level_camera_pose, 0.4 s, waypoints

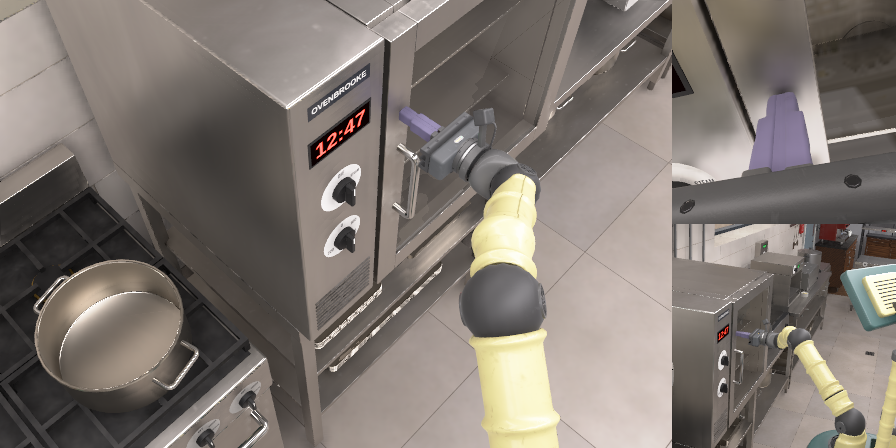R 105 907 844, -71 0 70, 70 0 71, 0. Camera 1447, -1 82 57, 100 2 0
R526727461429500570570500571000

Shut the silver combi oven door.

R524727463429500570570500571001
